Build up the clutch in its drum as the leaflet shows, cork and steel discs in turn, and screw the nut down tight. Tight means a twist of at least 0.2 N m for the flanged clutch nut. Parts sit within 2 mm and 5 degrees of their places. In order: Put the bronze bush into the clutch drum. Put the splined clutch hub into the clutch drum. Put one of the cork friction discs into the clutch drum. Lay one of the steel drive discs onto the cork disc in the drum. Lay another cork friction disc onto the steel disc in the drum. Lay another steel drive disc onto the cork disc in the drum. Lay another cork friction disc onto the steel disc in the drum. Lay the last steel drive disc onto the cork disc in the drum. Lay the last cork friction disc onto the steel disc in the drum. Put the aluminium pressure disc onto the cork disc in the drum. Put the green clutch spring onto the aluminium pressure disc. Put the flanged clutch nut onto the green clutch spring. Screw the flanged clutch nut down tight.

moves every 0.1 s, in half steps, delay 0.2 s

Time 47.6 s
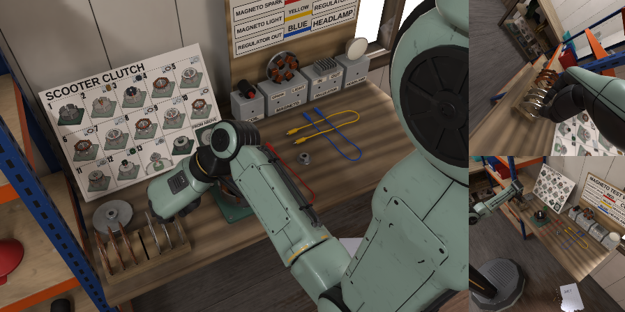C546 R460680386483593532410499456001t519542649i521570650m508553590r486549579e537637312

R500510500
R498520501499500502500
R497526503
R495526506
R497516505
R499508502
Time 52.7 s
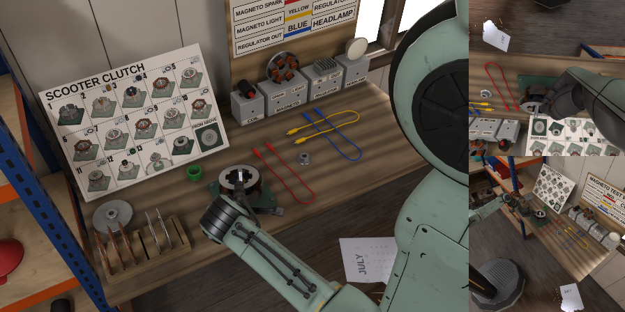C546 R493692411512519597480597484000t520549648i523564650m508554576r486552567e546637299

R502504499502504501500
R501502498
hold
R500502500
hold
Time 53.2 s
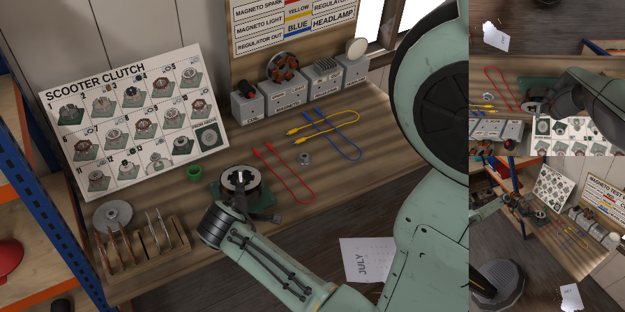C546 R494692411516517597478597486000t520549648i523564650m508554576r486552567e545637299

R500500500t505515495i501487495
hold
hold
R501504502
R499510502502500501500
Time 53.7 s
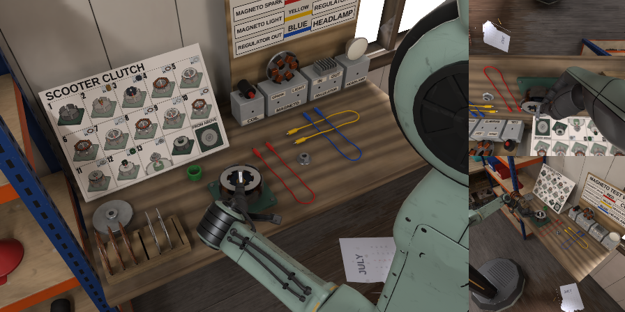C546 R494693411516517597478597486000t520549648i522564650m508554576r486552567e545637299

R498512501
R500512500
R502512499
R502512499
R502514499
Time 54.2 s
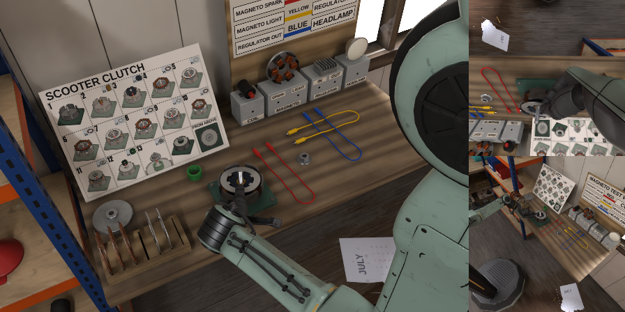C546 R493695411515516597478597487000t520549648i522564649m508554576r486552567e545637300

R502514499
R502516499
R500514500
R500508500
R502506499
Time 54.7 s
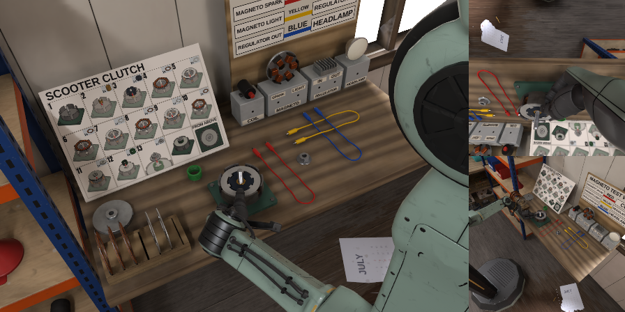C546 R493698411515516597478597488000t520549648i522563649m508554576r486552567e545637300

hold
hold
R500504500493500490500t503508498i501494498
R500504500487500479500t500501500i500501500
R500504500486498475500t500499500
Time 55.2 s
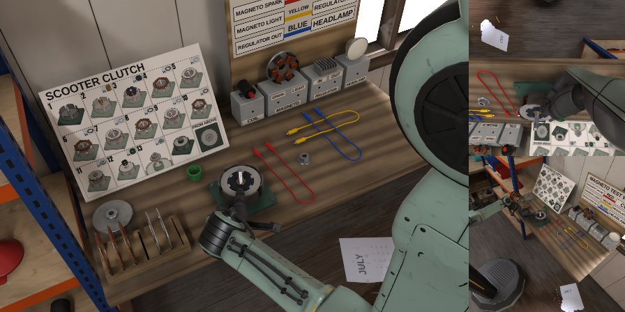C546 R493699411515517597479597487000t520548649i522563649m508554576r486552567e545637300

R500502500487498477500i500501500
R503502495491500484500t500500499i500502500
R503502489t500500499i499503500
R502504485t500499499i499505500
R502502485
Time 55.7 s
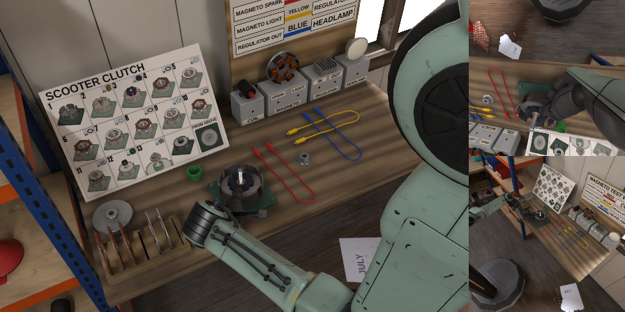C546 R493699410518523596497597477000t519545649i522563649m508554576r486552567e540637305

R503502482i499505501
R502498480i499505501
R500480485497502505500t499500500i499506502m500498514r500496512
R496460493493504511500t500503499i500499500m500498513
R490454495486508517500t501507498i501494498m500499507r500498506
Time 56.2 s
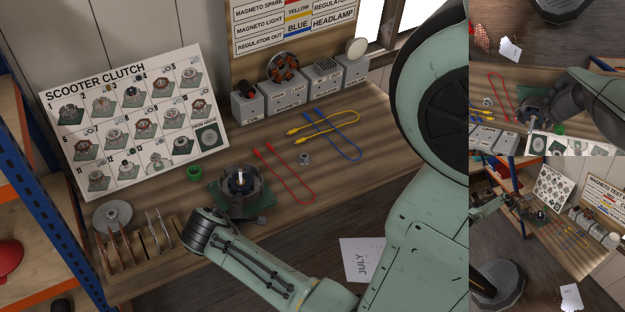C546 R493697406518524595495597476000t519544648i521570650m508553579r487551570e542637303

R484456496484510522500t500499500i500499500m500500503r500500503
R482458497484510524500t500497501
R487460498484510524500
R491472499489508518500
R494484500493506511500
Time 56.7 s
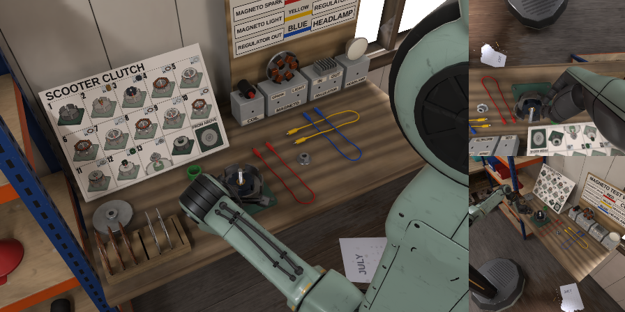C546 R489686404519542589474589464000t519544648i521570650m508552589r487548579e541637303

R496492501
R498496501499500502500
hold
R500500500
hold
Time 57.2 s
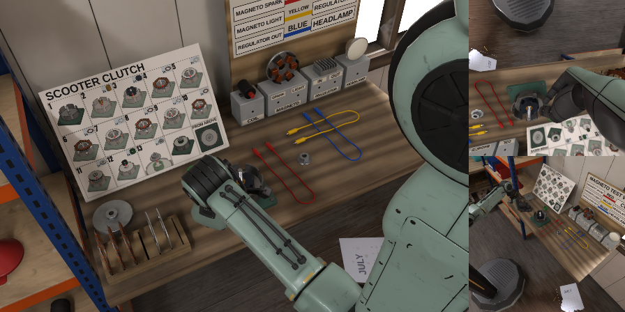C546 R488684404519546587468586461000t519543648i521570650m508552589r487548579e541637304

hold
R482494489494504508500t500498500i500501500
R462488478486508517500
R447484470482510524500
R439480464479512527500
R438480462480512529500
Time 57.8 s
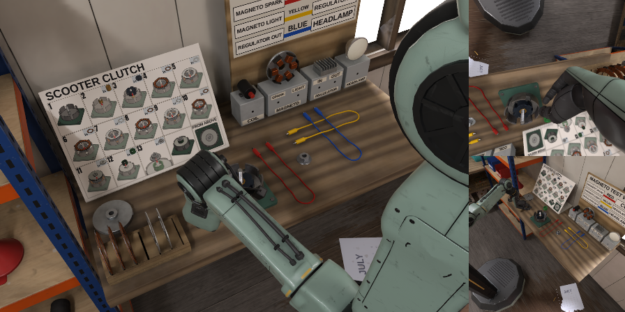C546 R481682399517555582456579456001t519541648i521570650m508552589r487548579e539637306

R439480464480512529500
R434482464478512530500
R430484463478512530500
R434484462478512530500
R438484461478512532500
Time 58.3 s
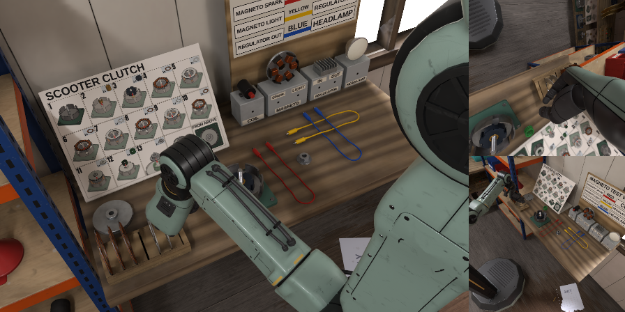C546 R463678388508574567432554450001t519541648i521571650m508552589r487548579e535637309

R438484461478512532500
R438488461480510529500
R438490461480510529500
R440492462478512532500
R447506470478512532500
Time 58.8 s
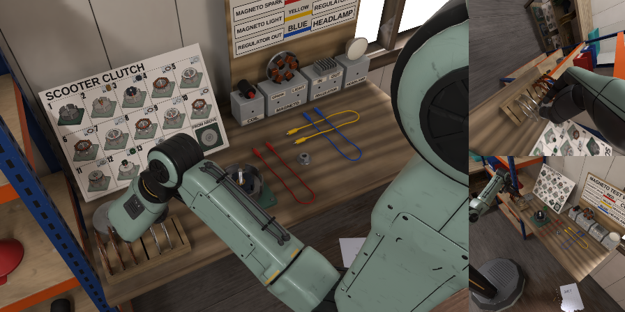C546 R444674376493586551416523451001t519541648i521571650m508552589r487548579e534637310

R461522481481510527500
R478530496489506518500
R492528507
R498520507
R499510504
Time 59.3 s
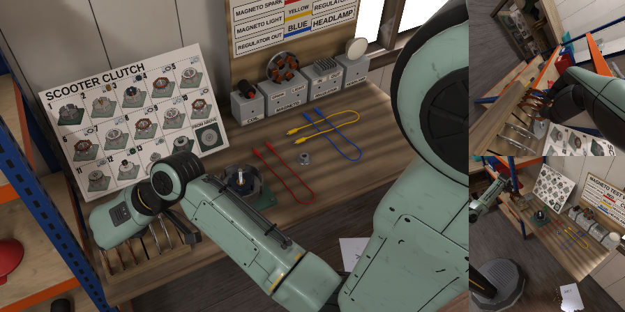C546 R435679372480589541410500456001t519541648i521571650m508552589r487548579e535637309

R499504502
R499500502
hold
hold
hold
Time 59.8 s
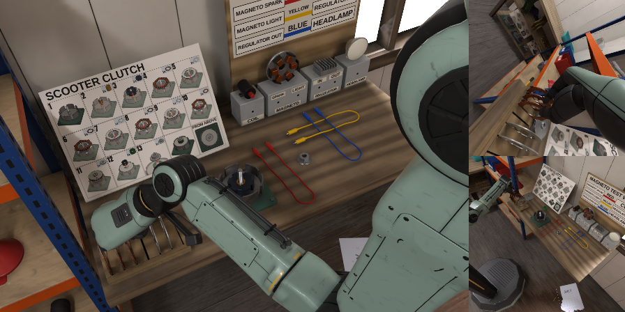C546 R434680373479589541410499456001t519541648i521571650m508552589r487548579e535637309

R498508501
R496516501
R493520504
R494520508
R496516507502500499500
R499510504
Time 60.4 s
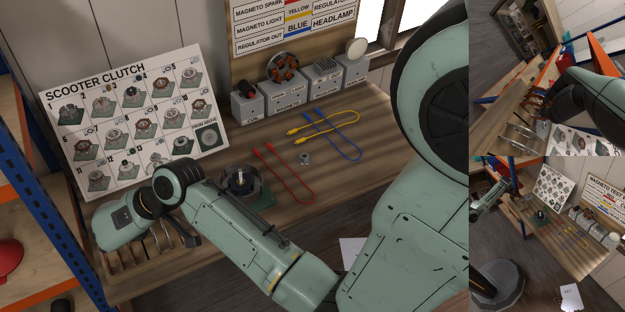C546 R433684374480589541410499456001t519541648i521571650m508552589r487548579e534637310

hold
Ri499503500
Ri499503501
Rt500503500i500499501
Rt500505500i500498501
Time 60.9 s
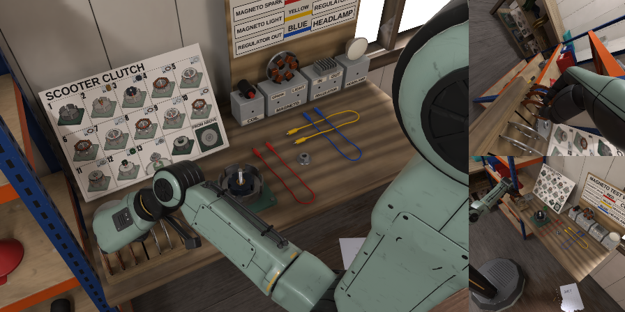C546 R433686375480589541410500456000t519541648i522568650m508552589r487548579e534637310

Ri500496500
R498500501t500504500i501494500
Rt500504500
Rt501503499i501496498
Rt501509497i502491496m500500497r500501497
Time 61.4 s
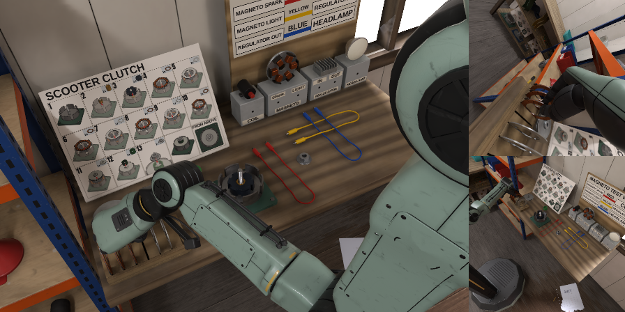C546 R433686375480589541410500456000t519545649i522565651m508552589r487548579e534637311

Rt501514495i502486494m500499496r500500496
hold
Rt501514495i502485495m500500496r500500497
R500496500m500500496r500500497
R501490502m500500496r500500497
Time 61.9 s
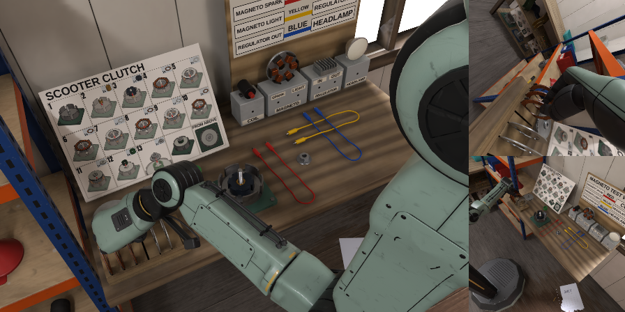C546 R433686375480589541410500456000t520547648i522564650m508551586r487548576e534637311

R501476502m500500496r500501497
R498454501m500500496r500501497
R498434499506496492500
R497418497514492483500m500501497r500501497
R497410497518490478500
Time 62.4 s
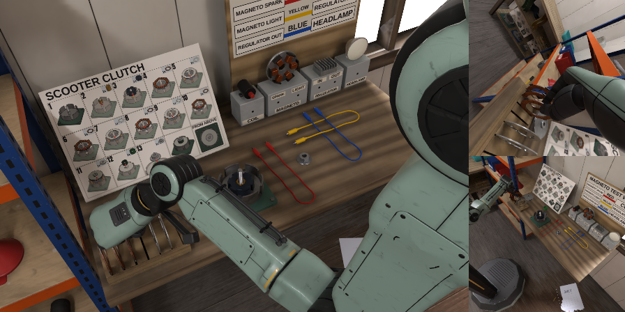C546 R433678375480589542410501456000t519547648i522564650m508552579r486549571e532636312

R500410500521490475500
R510424505523490474500t503514495m500502499r500502498
R525448513523488474500
R543478524523488472500
R561508534523488472500
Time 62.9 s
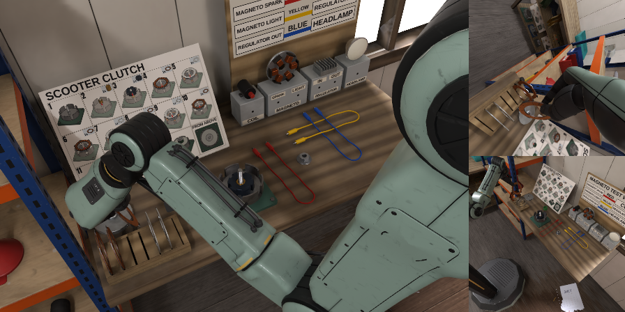C546 R434657376492583556417525450000t519547648i522564650m508553577r486551568e525635316

R575530540525488471500
R584536543525488473500
R587536546523490474500
R586536547523490474500
R584538548525488473500
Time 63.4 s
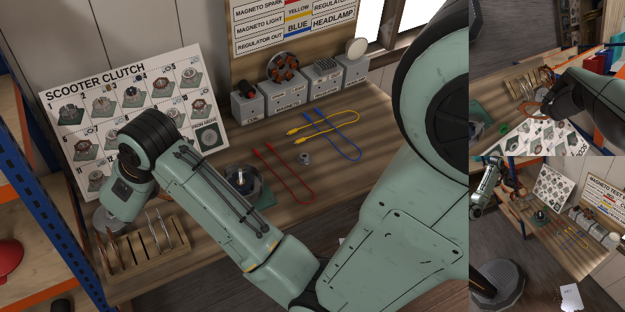C546 R452659386503568573433556451000t519547648i522564650m508554576r486552567e529636313

R580542551525488473500
R580542549525488471500
R579538547525488471500
R577538545525488473500
R579542545525488473500
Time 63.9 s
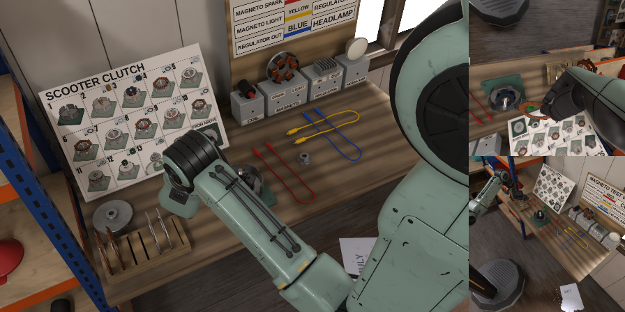C546 R477669402509547588458582461000t519547648i522564650m508554576r486552567e540637305

R566554536525488473500
R537572520524490476500
R516574505518492482500
R504556499
R499534496501498498500
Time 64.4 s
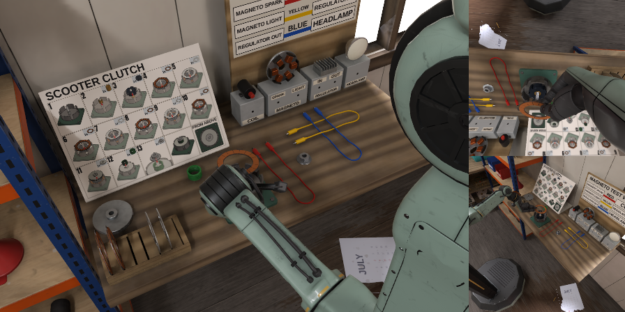C546 R493682412508525596480595476000t519547648i522564650m508554576r486552567e545637299

R498516499
R498506499
hold
hold
R500502500
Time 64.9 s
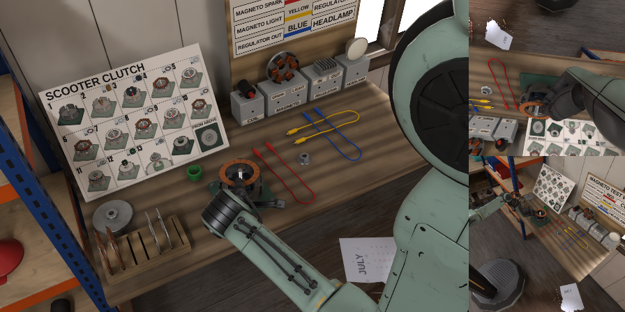C546 R493690412507522597485597480000t519547648i522564650m508554576r486552567e546637299

hold
hold
hold
R499508498497504503500
R499514498494508506500
R499510498495506504500t504513495
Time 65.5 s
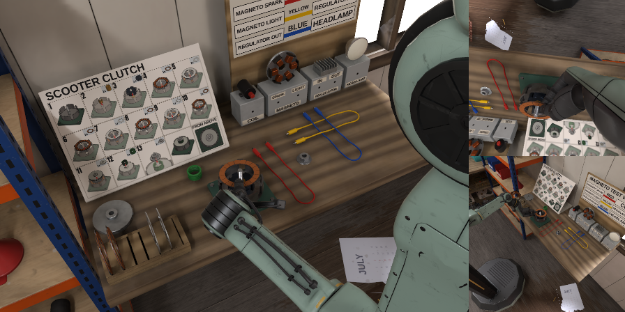C546 R493691412507522597484596479000t519547648i522564650m508554576r486552567e545637299

hold
R500500500498500501500
hold
hold
R498504499499502498500
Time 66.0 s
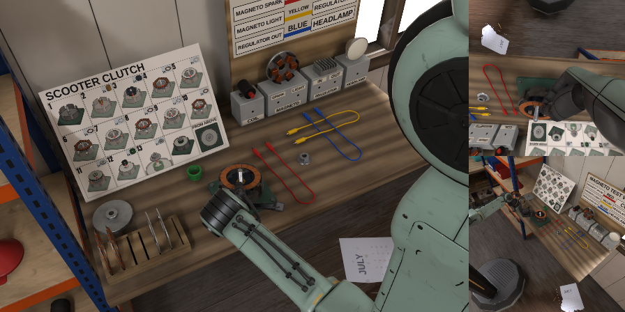C546 R493693411510526596481595476000t519547648i522564650m508554576r486552567e545637300

R498508499499502496500
R498510499
R498510499
R499510498
R500512500
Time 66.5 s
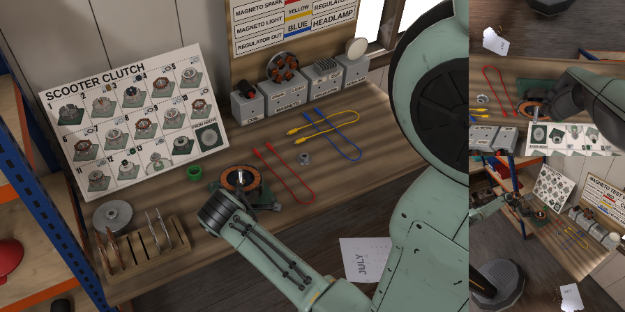C546 R493694411511526596482595476000t519546648i522563650m508554576r486552567e544637301

R500514500
R499514498
R499514498
R501512498
R501508498
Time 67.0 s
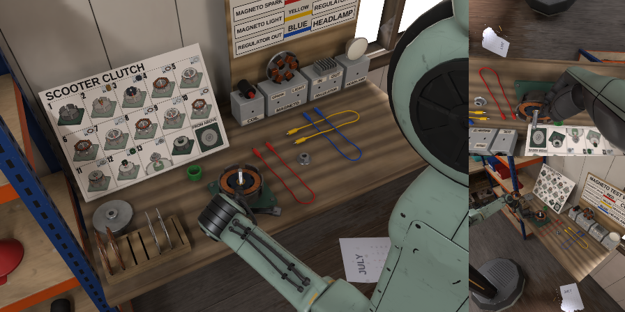C546 R493697411511526596482595476000t520546648i522562650m508554576r486552567e544637301

hold
hold
hold
R499500498500502492500t504513496i502490496
R498502499501504483500t502505499i501496499
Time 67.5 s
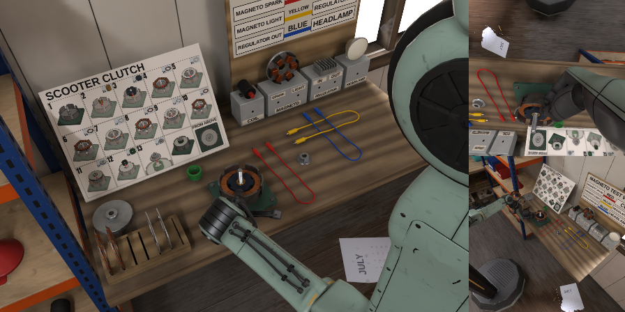C546 R493699411511526596482595476000t520546648i522562650m508554576r486552567e544637301

R498502499502504479500t500499500i500500499
R497502497500502481500i500501500
R499500490499502490500
R499500484t500500499i500502500
R500500481t500499499i500503500
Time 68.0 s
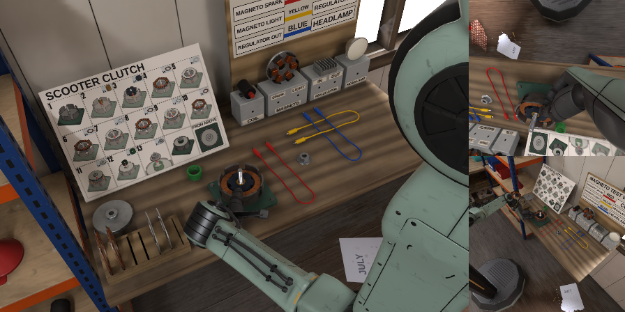C546 R493699410517524596496597477000t520543649i522563650m508554576r486552567e540637305

R499498482i499503500
R499500482
R497496484t499500500
R495478489497502503500i500502500m500499503r500498504
R491458497492504509500t500501501m500499504r500497507
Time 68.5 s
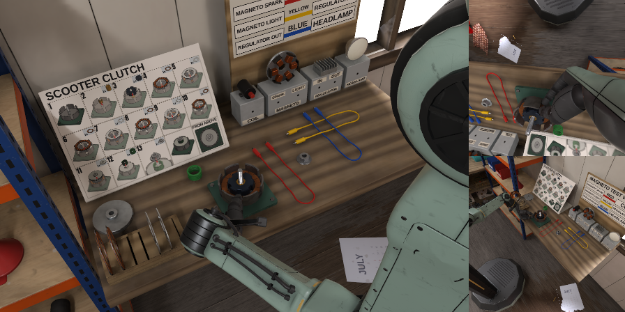C546 R492699405518524595496597476000t520542648i522566650m508554576r486552567e542637303

R487454498488508516500i500502500m500498509r500497509
R484456496484512522500m500499505r500498508
R485456498482512522500
R487460498482510522500i500501500m500500503r500500503
R491474499486508517500
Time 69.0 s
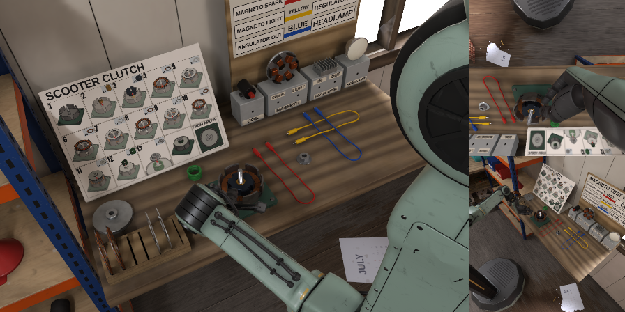C546 R489688403520539590479591465000t520543649i522569650m508552584r487548578e541637304

R496486499492506509500r500500501
R498492499497504503500m499500504
hold
hold
hold
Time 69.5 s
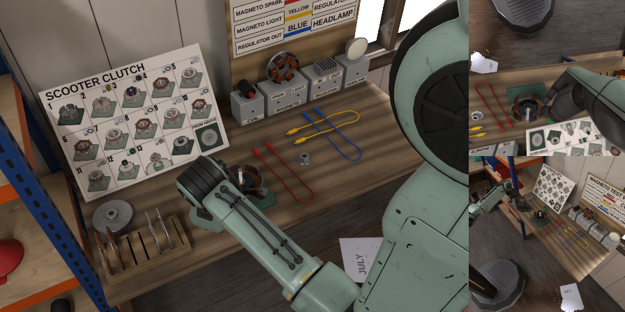C546 R487684402520547586470586460000t520543649i522569650m508552589r487548579e540637305

hold
R490494495494504508500t500499500i500501500
R480486489488508516500
R470482484483510520500
R464484478480512523500t500499500i499501500
R463484480480514525500
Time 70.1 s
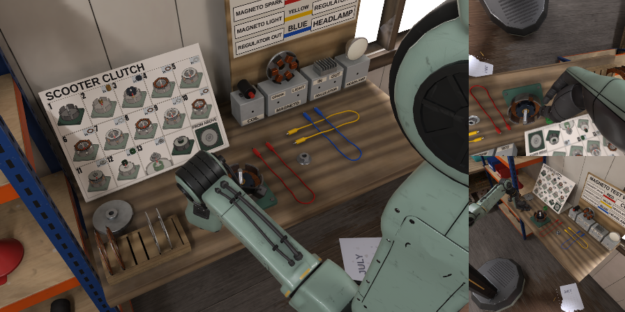C546 R485683401520552583463583457000t520542649i522570650m507552590r487548579e539637306

R463484482480514525500
R463486480480512525500
R464486480479512525500
R464484480479512525500
R466484479480512525500
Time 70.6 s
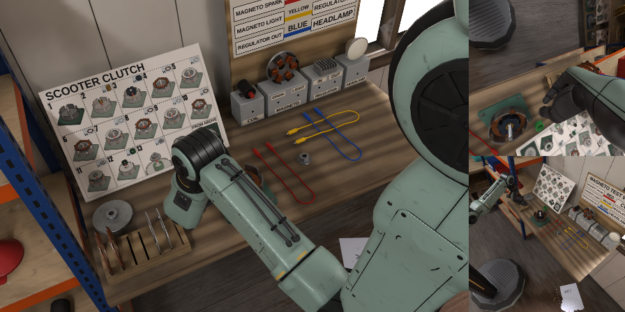C546 R473679393514572568439560449001t519541649i521571650m507552590r487548579e536637310

R466488479480512525500
R464488480479512525500
R464486480479514525500
R466486479480514525500
R466486479480512525500
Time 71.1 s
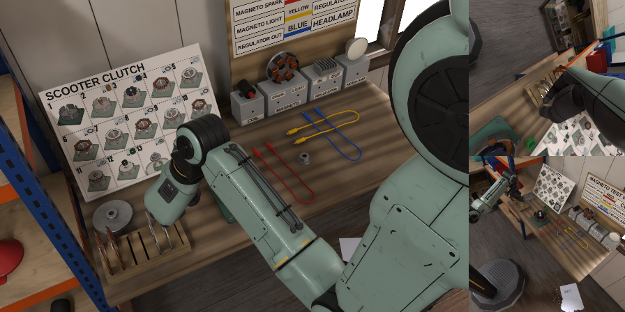C546 R464675387503585553423535448001t519541649i521571650m507552590r487548579e535637312

R467490481481512527500
R476510491480512525500
R487530500482510522500
R492534507490506514500
R495530510497502505500
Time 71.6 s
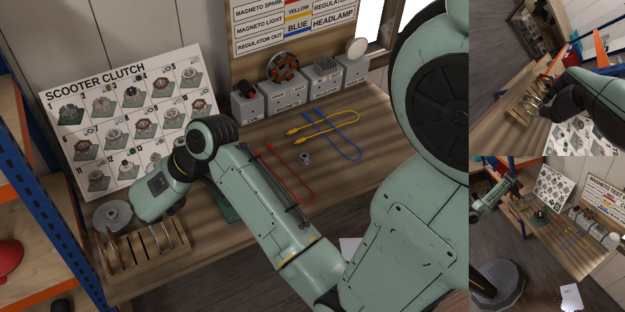C546 R454674382488593536411506454001t519541649i521571650m507552590r487548579e536637311

R495520506
R499508502
R500502500
R502502499
hold
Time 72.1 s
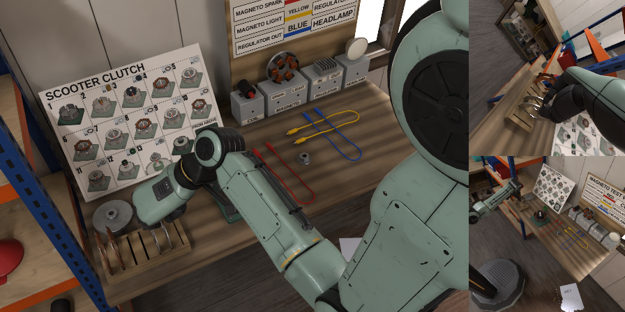C546 R453680383483593532410498457001t519541649i521571650m507552590r487548579e536637312

hold
hold
R501508502498498499500
R499516504496496499500
R498520507
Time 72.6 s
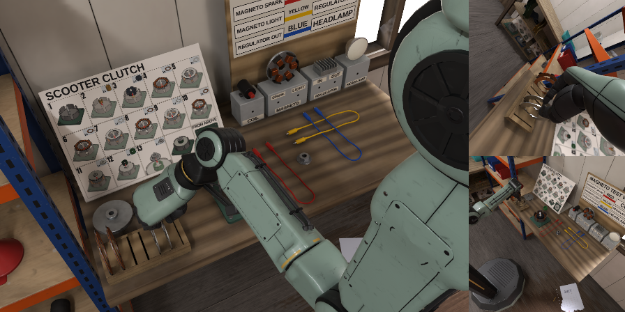C546 R453681383483593532410498457001t519541649i521571650m507552590r487548579e536637311

R499522509
R498516507
R499508502
R498502501
hold
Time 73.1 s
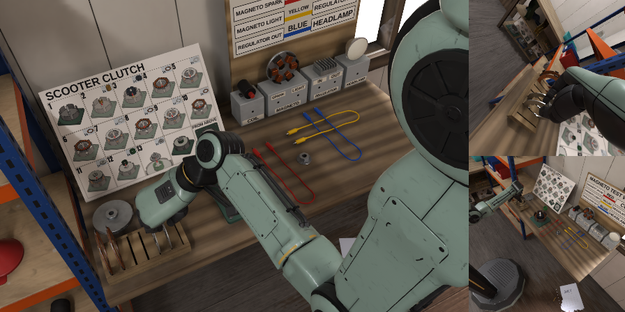C546 R452686385483594530411498455001t519541649i521571650m507552590r487548579e535636314

R500500500
Rt500502500
Rt500506500i500496501
hold
Rt500505500i501495500
Rt500505500i501494499
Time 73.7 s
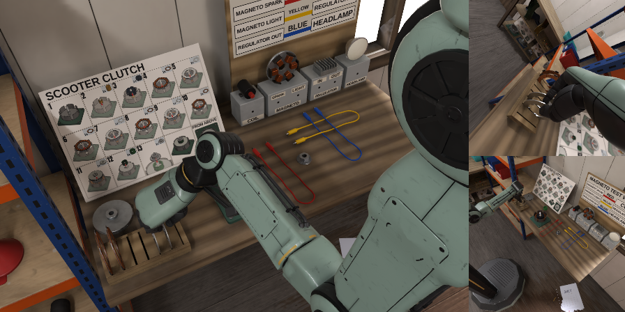C546 R452686385483594530411498455000t520545649i521569651m507552590r487548579e535636314

Rt500504498i501493498m500500499
R500498500t501510496i502488496m501500496r500501497
R500494500t502515494i503483494r500500496
R498486501t502516494m500500496
R498466501501500498500m500500496r500500497
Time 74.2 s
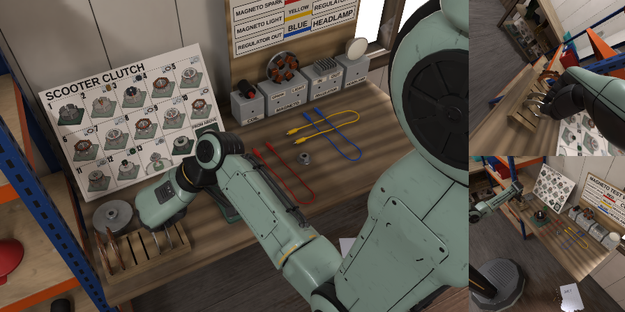C546 R452686385483594530411498455000t520548648i522564650m508552588r487549578e535636314

R498448501503498497500m500500496r500500497
R500438500511494488500m500500496r500500497
R504438499519492481500m500500496r500501497
R513450502525490478500m500500496r500501497
R524466509526488475500
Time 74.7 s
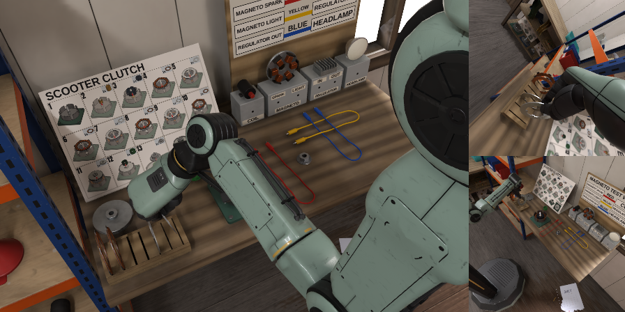C546 R452674385487593535412506453000t519549648i523563650m508552581r487548573e533636315

R535484519526488475500m500501497r500501497
R546496526526488475500
R551504530526490475500
R554508532526490475500m500501499r500502499
R552508534526488475500
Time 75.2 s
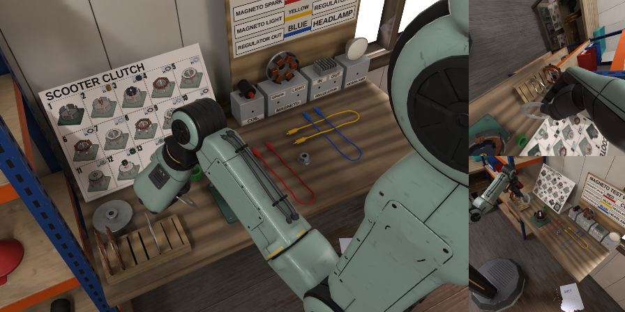C546 R464668392503581559424540449000t519549648i523563650m508553577r486550568e533636314

R553506536526488475500
R553508536526490475500
R552510534528490475500
R554510532528488475500
R555510529528488475500
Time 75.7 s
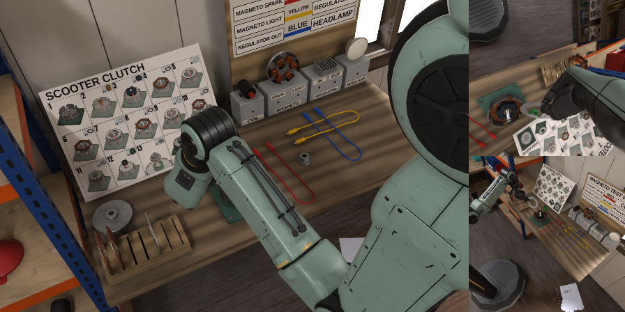C546 R478669401512564576440565454000t519549648i523563650m508554576r486552568e536637310

R552516526526490475500
R545526524526490475500
R532538515528488475500
R521552508528488477500
R509564501526488477500t504515495
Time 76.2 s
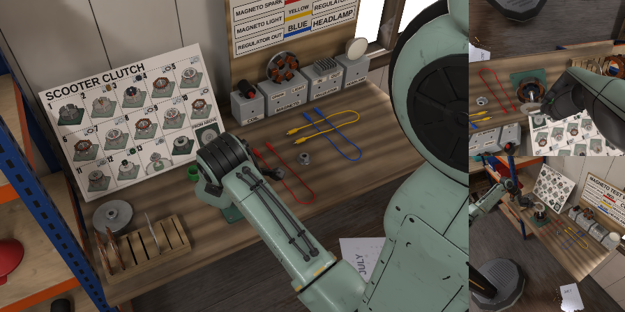C546 R491673410515540590462587468000t519549648i523563650m508554576r486552568e542637303

R501570498523488478500
R496558495515492487500
R496542495
R499524498
R500510500
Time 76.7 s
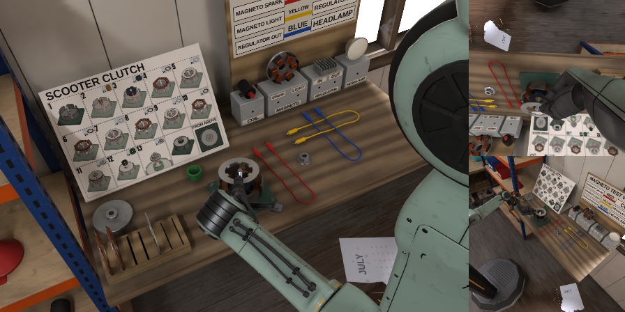C546 R493688411512519597480597484000t520549648i523563650m508554576r486552568e546637299

R500504500
R500502500
R500502500
hold
hold
